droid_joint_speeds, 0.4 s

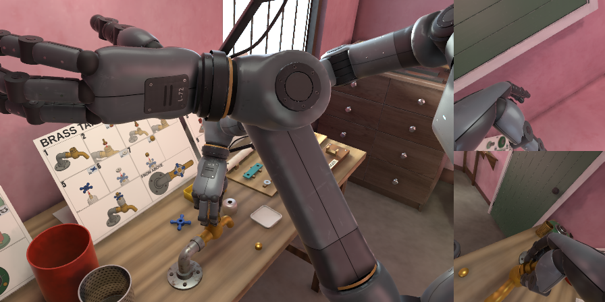R joints 43 47 -57 95 85 -53 -41, 546 -79 119, 0 1 -100, 13 99 0, 23, tips 16 28 123, 25 67 124, 6 67 125, -13 42 57. L joints 26 13 -8 123 -33 -60 128, 621 246 624, 93 -33 17, -33 -94 -2, 96, tips 17 13 122, 29 -106 123, 6 -107 125, -18 -107 121. Torso joints 784. Base. Camera 408 544 721, 14 -82 -55, -98 -17 0

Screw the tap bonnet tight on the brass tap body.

[-0.28, 0.08, -0.03, 0.36, -1.08, 0.30, 1.54, 0.91, 0.000, 0.000, 0.000, 0.000, 0.000, 0.000, 0.000, 0.000, 0.000, 0.000, 0.000, 0.000, 0.00, 0.00, 0.00, 0.00, 0.00, 0.00, 0.00, 0.00, 0.000, 0.000, 0.000, 0.000, 0.000, 0.000, 0.000, 0.000, 0.000, 0.000, 0.000, 0.000, 0.000, 0.000, 0.000, 0.000]
